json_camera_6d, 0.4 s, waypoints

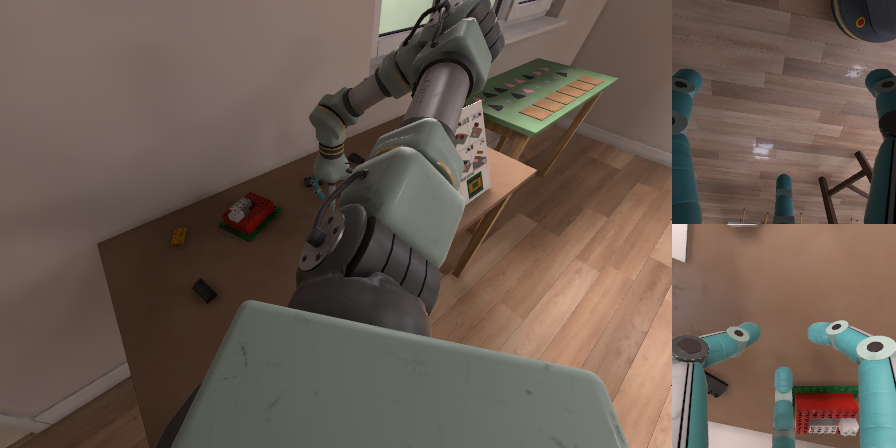R -11 -70 771, 0 68 74, -86 37 -35, 48, tips 0 -32 147, 28 16 146, -28 16 147. L -157 704 -220, 0 68 73, 21 -72 66, 142, tips 0 82 147, 71 -41 147, -71 -41 147. Base. Head -78 47. Camera 1402, 0 -68 -73
{"right": {"position": [-0.011, -0.070, 0.771], "rotation": [0.510, 0.634, -0.581, -0.860, 0.374, -0.347], "gripper": 0.048, "thumb": [0.000, -0.032, 0.147], "index": [0.028, 0.016, 0.146], "middle": [-0.028, 0.016, 0.147]}, "left": {"position": [-0.157, 0.704, -0.220], "rotation": [-0.977, -0.157, 0.145, 0.214, -0.717, 0.663], "gripper": 0.142, "thumb": [0.000, 0.082, 0.147], "index": [0.071, -0.041, 0.147], "middle": [-0.071, -0.041, 0.147]}, "base": [0.000, 0.000, 0.000], "head": [-1.357, 0.824]}

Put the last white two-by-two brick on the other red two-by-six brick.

{"right": {"position": [0.079, -0.049, 0.793], "rotation": [-0.208, 0.720, -0.663, -0.978, -0.153, 0.140], "gripper": 0.049, "thumb": [0.000, -0.032, 0.147], "index": [0.028, 0.016, 0.147], "middle": [-0.029, 0.016, 0.147]}, "left": {"position": [-0.157, 0.704, -0.221], "rotation": [-0.977, -0.157, 0.145, 0.214, -0.718, 0.663], "gripper": 0.142, "thumb": [0.000, 0.082, 0.147], "index": [0.071, -0.041, 0.147], "middle": [-0.071, -0.041, 0.147]}, "base": [0.000, 0.001, -0.001], "head": [-1.357, 0.824]}
